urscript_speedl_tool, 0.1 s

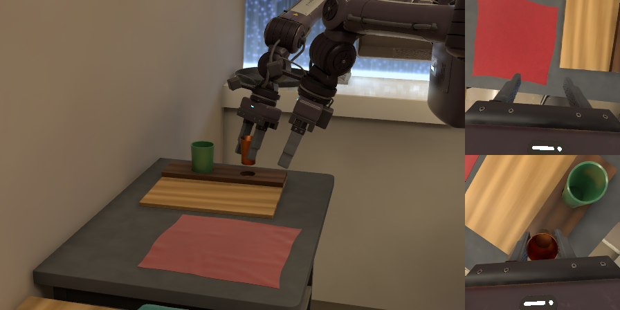R 42 466 1488, -29 94 -17, -48 1 88, 42. L 114 381 1207, -34 94 7, 20 0 98, 74. Base. Camera 543, 1 30 95, 100 -2 0

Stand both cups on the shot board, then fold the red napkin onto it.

speedl(in_tool([-0.012, 0.000, 0.042, 0.00, 0.00, 0.00]), a=5) # right
rq_move(184) # right
speedl(in_tool([0.000, 0.000, 0.000, 0.00, 0.00, 0.00]), a=5) # left
rq_move(82) # left
set_base([0.000, 0.000, 0.00])
